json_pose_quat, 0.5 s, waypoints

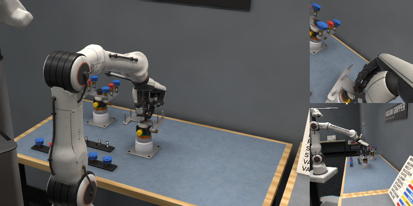R 546 260 164, 0 0 -100, 91 41 0, 19, tips 21 45 177, 34 86 178, 9 84 177, -15 61 79, -32 59 72. Camera -455 -955 917, 60 69 -41, 76 -65 1
{"arm": {"position": [0.546, 0.260, 0.164], "rotation": [0.001, -0.544, -0.839, 0.000], "gripper": 0.019, "thumb": [0.021, 0.045, 0.177], "index": [0.034, 0.086, 0.178], "middle": [0.009, 0.084, 0.177], "ring": [-0.015, 0.061, 0.079], "little": [-0.032, 0.059, 0.072]}}

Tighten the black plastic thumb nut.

{"arm": {"position": [0.546, 0.260, 0.166], "rotation": [0.003, -0.574, -0.819, 0.001], "gripper": 0.005, "thumb": [0.026, 0.074, 0.167], "index": [0.031, 0.072, 0.173], "middle": [0.009, 0.073, 0.172], "little": [-0.031, 0.059, 0.072]}}
